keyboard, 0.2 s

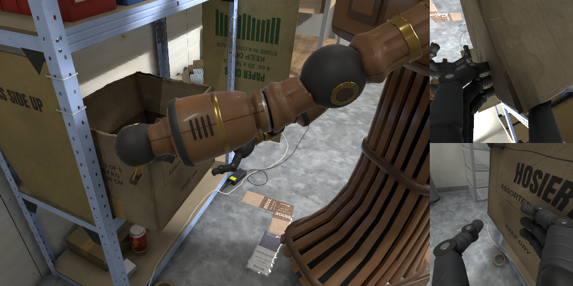R -14 569 734, -83 24 -50, -55 -20 81, 60, tips 0 -39 145, 23 38 146, 0 38 147, -23 38 147. L -136 443 659, -1 52 85, -90 -38 22, 11, tips 0 11 144, 23 -23 145, 0 -18 146, -23 -12 146. Camera 1204, 0 57 82, 100 0 0

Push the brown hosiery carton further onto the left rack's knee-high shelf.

R> a16 f19 s13 k1 l2 x1 L> x11
